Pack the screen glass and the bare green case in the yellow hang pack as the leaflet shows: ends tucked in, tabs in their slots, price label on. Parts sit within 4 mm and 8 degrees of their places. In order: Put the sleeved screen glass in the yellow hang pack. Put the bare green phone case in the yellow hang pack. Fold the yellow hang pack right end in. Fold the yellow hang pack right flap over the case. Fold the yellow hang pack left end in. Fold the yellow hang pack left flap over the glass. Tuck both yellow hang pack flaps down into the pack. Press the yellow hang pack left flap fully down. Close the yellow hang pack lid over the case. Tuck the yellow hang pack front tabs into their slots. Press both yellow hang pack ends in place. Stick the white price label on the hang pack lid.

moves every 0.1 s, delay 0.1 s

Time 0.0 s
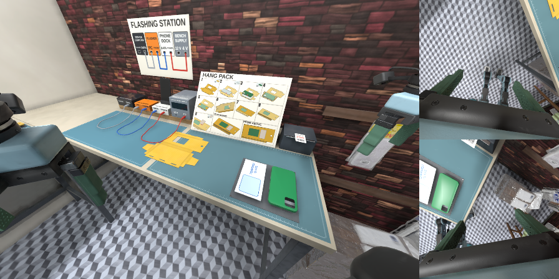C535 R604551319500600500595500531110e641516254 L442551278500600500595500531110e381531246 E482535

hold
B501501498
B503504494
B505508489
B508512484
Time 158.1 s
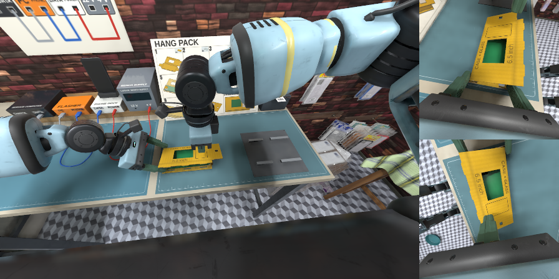C552 R494589310500600500488500599000e568514306 L462603313566574515511510401081e370536259 E494552

R500514501
R501509501
R500507500
R500506500
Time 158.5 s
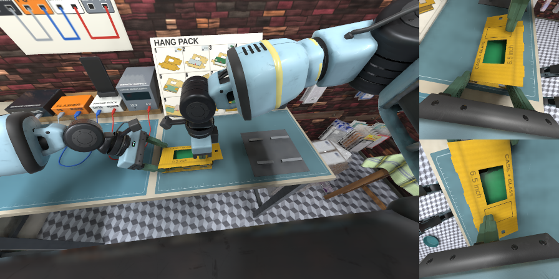C552 R494596310500600500488500599000e567517307 L462603313566574515511510401081e370535259 E494552

R500504501
hold
R500503501
hold
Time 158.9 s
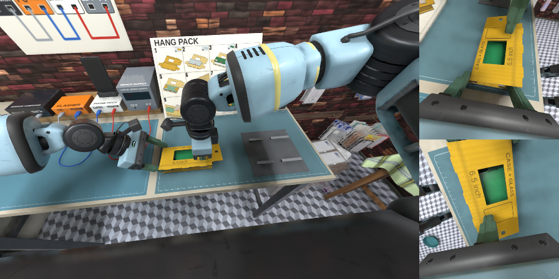C552 R494598310500600500488500599000e567518307 L462603314566574515511510401081e370535259 E494552

hold
L497500501500500500516
L494499500
L491496499499500501500
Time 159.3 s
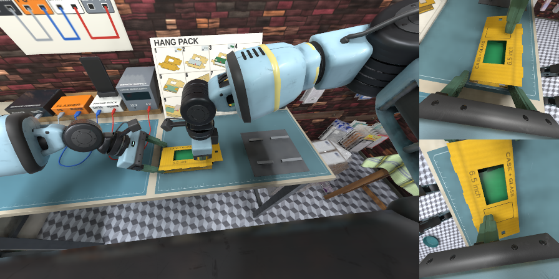C552 R494598310500600500488500599000e567518307 L461603313566573515511511401095e370535259 E494552

R499501500 L490493499498500502500
R499502500 L490493499496499505500
R499504500 L492493500495499508500
R500505500 L497494500495500512500
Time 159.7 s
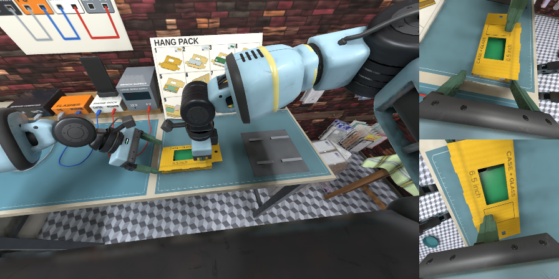C552 R494599310500600500488500599000e567519307 L457600313562578513512507401097e369533257 E494552

R500506500 L500495500495500514500e516475517
R500506500 L504496501495499515500
R500505500 L506498502496499515500
R501506500 L509502500496500514500
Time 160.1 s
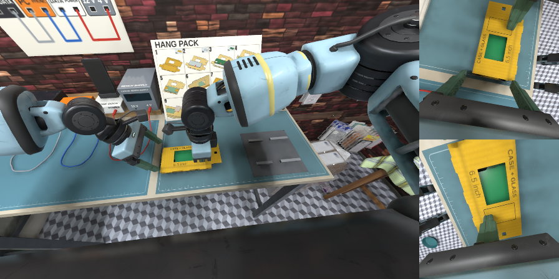C552 R494603311500600500488500599000e566521308 L457600314545589507512502401097e375526264 E494552

L511501501497500512500
L511502501498500509500
L509502500499500507500
R500502500 L506503499500500505500
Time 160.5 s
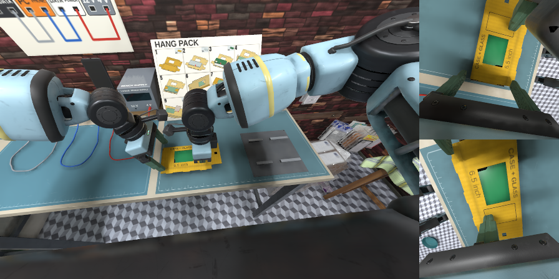C552 R494603311500600500488500599000e566521308 L462601314530595503512500401097e384519273 E494552

L504503499
hold
hold
hold
L501502499
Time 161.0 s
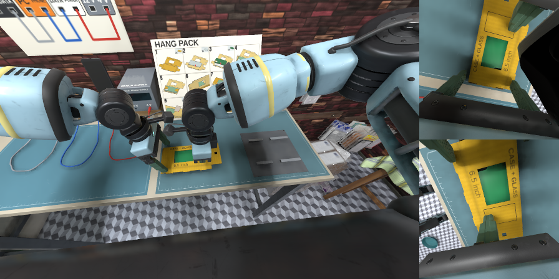C552 R494603311500600500488500599000e566521308 L463601314526596503512500401097e388518275 E494552

L501504498
L501505499
L500505500
L499505500e503499502
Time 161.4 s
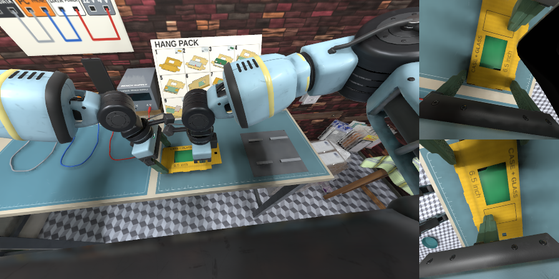C552 R494603311500600500488500599000e566521308 L463603313527596503511500401097e388519276 E494552

L499506500
L500507499
L500509499
L500509499
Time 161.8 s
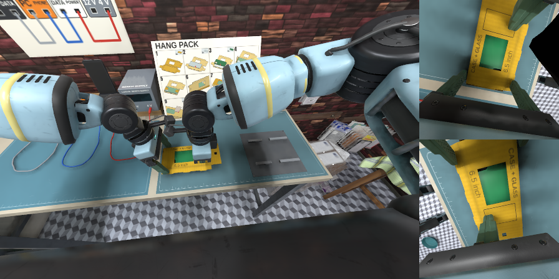C552 R494605311500600500488500599000e566522309 L463605314527596503512500401097e388520276 E494552

L500510499500500501500
L499510500
L499509500
hold
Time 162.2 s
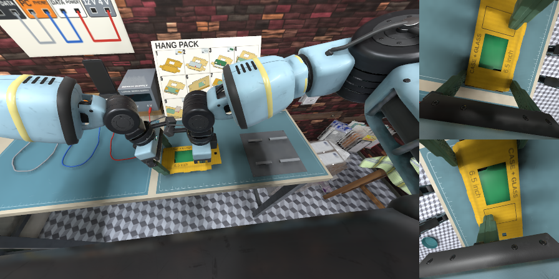C552 R494604311500600500488500599000e566522309 L464606313526596502511499401098e389521277 E494552

hold
hold
hold
hold
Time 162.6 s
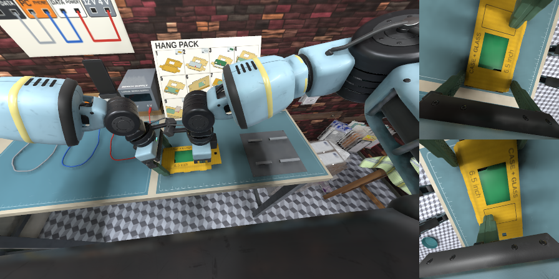C552 R494604311500600500488500599000e566522309 L463607313526597502511499401099e389521277 E494552

hold
L499503501500500500494
R500500500 L499502501
R501499500 L499500501
hold
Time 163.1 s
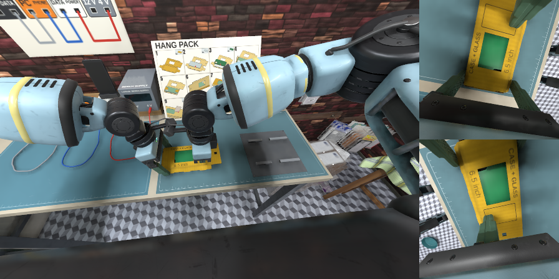C552 R494604311500600500488500599000e566522309 L463607313526596503511500401097e389521277 E494552

hold
hold
hold
hold
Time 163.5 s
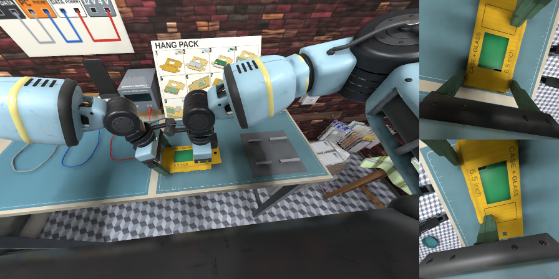C552 R494604311500600500488500599000e566522308 L463607313526596502511499401097e389521277 E494552

L500500502500500500490
R500499501 L499500503
L500500502
hold
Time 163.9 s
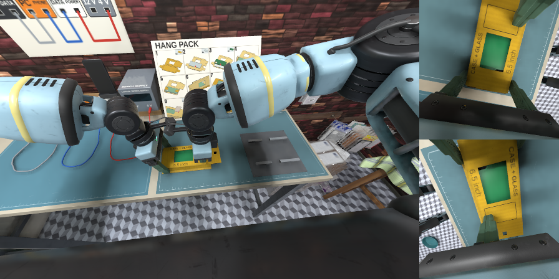C552 R494604311500600500488500599000e566522308 L463607314526596503512500401089e389521277 E494552

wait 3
R500503500 L500501500
R500504500
hold
hold
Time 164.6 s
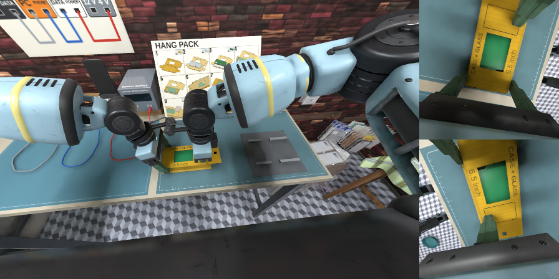C552 R494604311500600500488500599000e566522309 L463607314526596503512500401089e389521277 E494552

R500504500 L501501501500500500494
R499504500
R499505500
hold
hold
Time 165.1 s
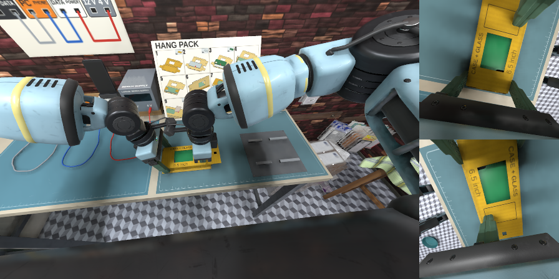C552 R494604311500600500488500599000e566522309 L463608315526597504512501401087e389521277 E494552

hold
hold
R499503501 L501500500499500500514
R499502501 L500499500499500499510
R500498501
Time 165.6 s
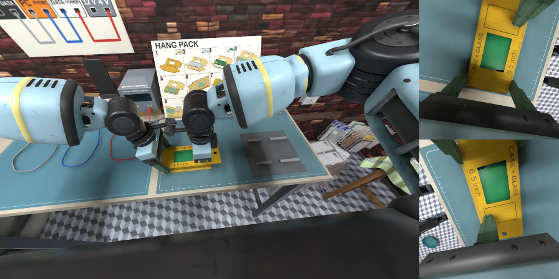C552 R494604311500600500488500599000e566522309 L463608315526597504511501401087e389521277 E494552

R501495500 L500499501499500500500
R501495500
hold
hold
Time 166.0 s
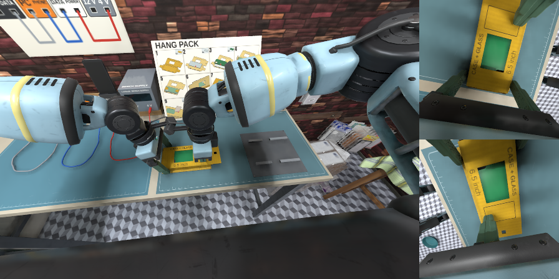C552 R494603311500600500488500599000e567521308 L463607315526596503511500401097e389521277 E494552

hold
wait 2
R502499500503500500540 L498500499
R504497500507500501540 L496500499
R506495500510500502540 L495500499
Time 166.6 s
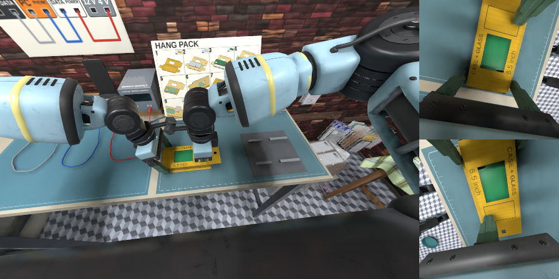C552 R494603311500600500488500599000e567521308 L463607314526596503511500401097e389521277 E494552

R507495500512500501531 L495501499
R508496499513500501500e502484495 L494500500
R508496499513500502500 L493500500
R508497499513499502500 L493499500
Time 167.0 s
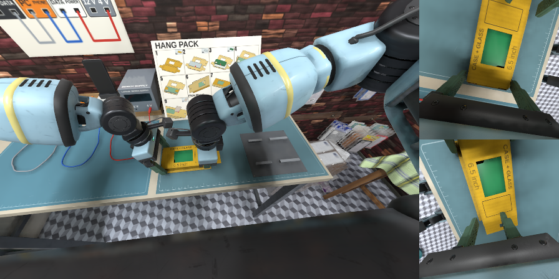C552 R497601311497598519488481598048e569515306 L461607314526596503511500401097e387521276 E494552

R508498500514499501500 L494499500
R508499499514499501500 L494500500
R508500499514498502500 L493501499
R508501499514498502500 L493501499e496498496
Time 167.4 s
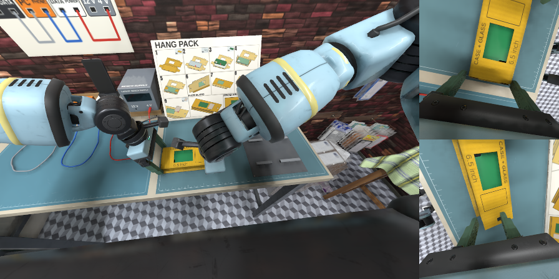C552 R501599311495592538488461591048e569511305 L458606314526596503511500401097e385522274 E494552

R508502499513499501500 L493500499
R507503498513499502500e491501501 L494499500
R507504498513498502500 L494500501
R504504500513498502500 L496501503
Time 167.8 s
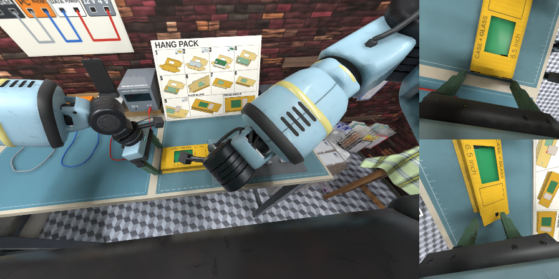C552 R504600310491582556487443581048e567511305 L455607314526596503511500401097e383521272 E494552

R502505502511498502500 L497501505
R500504505508499501500 L499500506
R499502507505500500500 L500500505
R498501507 L501500504
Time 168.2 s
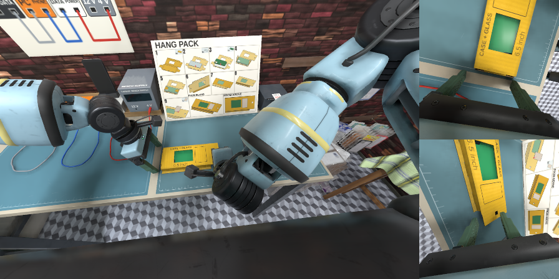C552 R506602311487572568487431571048e563514306 L454607315526596503511500401097e383522272 E494552

R499500505 L502500503
hold
R500500500
hold
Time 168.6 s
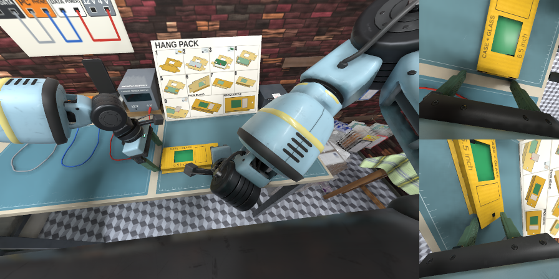C552 R505602313487571570487429569048e563515307 L454607317526596503511500401097e384522273 E494552

hold
R498500501
R497500502 L501500500
R496500501 L502500501
R496500500 L502500501
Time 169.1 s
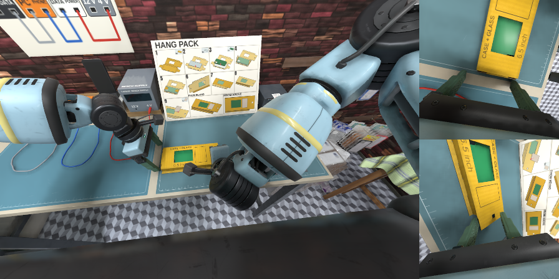C552 R504602314487571570487429569048e563515307 L454607317526596503511500401097e384522273 E494552

R496500500 L503500500
R496500500 L504500500
R496500500 L504500500
R496500500 L504499500
